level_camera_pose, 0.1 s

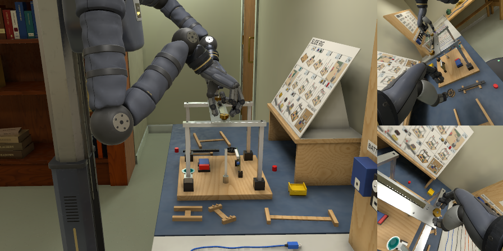R 94 279 998, 0 100 -1, 100 0 -1, 31, tips 14 24 125, 23 70 126, 6 70 125, -10 41 66, -21 39 60. L 82 320 1375, 2 99 -14, -16 14 98, 33, tips 15 -23 124, 23 -70 125, 6 -71 125, -10 -40 66, -22 -39 59. Base. Camera 1362, -1 30 95, 100 2 0
R523570499500600499600500499031t500500500i500500500m500500500r500500500l500500500 L520580594502599486484514598033t500500500i500500500m500500500r500500500l500500500 B500500500

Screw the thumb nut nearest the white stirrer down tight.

R524570499500600500592500538031 L521580594502599486484514598033t500499500i500501500l500500499
